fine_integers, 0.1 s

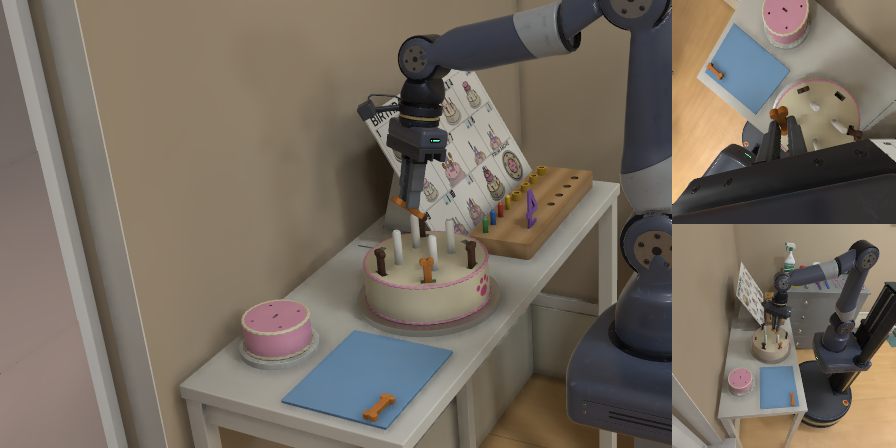R 442 77 1059, 9 23 -97, 82 -56 -6, 13. Base. Camera -323 1450 1740, 50 -76 -41, -85 -51 -11
44160,7743,105877,-26234,-13742,-2854,1262,0,0,0

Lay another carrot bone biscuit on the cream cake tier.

43055,2729,106325,-25335,-13633,-4681,1237,0,-3,0
